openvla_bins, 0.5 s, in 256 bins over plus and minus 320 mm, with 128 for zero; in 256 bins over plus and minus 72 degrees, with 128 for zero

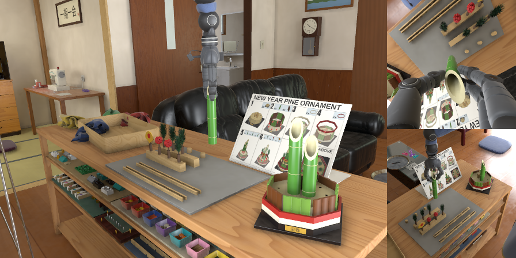R 68 -133 1213, 5 96 26, -5 -26 97, 23, tips 0 -23 176, 15 23 178, -15 22 178. Camera 476, -4 -97 -25

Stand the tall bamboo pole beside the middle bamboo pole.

157 132 79 128 118 125 14 128 128 128 128 128 128 128 128 128
